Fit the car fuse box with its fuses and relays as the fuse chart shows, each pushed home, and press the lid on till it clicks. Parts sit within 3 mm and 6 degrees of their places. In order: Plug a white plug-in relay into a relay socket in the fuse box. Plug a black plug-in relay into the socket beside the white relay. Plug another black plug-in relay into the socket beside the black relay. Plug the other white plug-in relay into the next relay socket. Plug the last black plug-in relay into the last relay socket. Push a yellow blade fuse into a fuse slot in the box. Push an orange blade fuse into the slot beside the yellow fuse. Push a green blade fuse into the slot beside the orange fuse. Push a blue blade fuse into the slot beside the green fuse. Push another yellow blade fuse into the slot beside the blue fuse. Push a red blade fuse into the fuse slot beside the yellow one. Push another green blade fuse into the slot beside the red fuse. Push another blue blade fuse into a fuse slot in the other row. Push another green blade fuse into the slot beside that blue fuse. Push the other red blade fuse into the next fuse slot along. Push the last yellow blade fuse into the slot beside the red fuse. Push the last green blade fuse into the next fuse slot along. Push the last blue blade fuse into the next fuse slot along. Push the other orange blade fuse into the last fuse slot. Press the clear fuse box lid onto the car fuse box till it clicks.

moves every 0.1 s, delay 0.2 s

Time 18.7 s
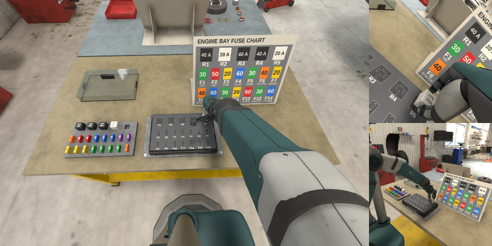C562 R525632333500600500496500600012t516528624i515566625m507545562e532533228 E588562

R500507500
R500506500
R500505500499500500500
hold
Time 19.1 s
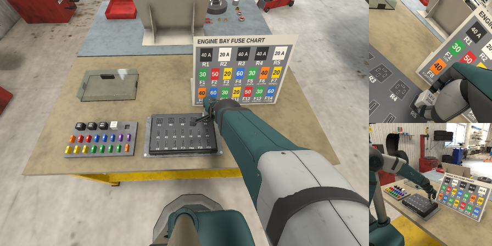C562 R525633333500600501496499600012t515529624i515566625m507545562e532534229 E588562

hold
R500500499
R500496500
R500495500
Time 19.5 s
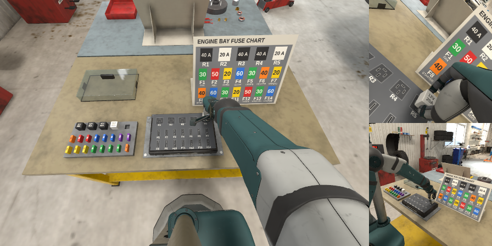C562 R525632333500600500496500600012t515529624i515566625m507545562e532534229 E588562

hold
hold
hold
R499501499
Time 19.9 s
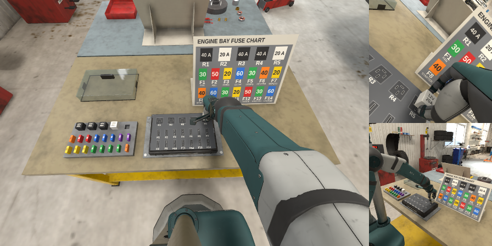C562 R525631333500600500496500600012t515529624i515566625m507545562e532533228 E588562

R498502499
R499505500
R500507500
R500506500
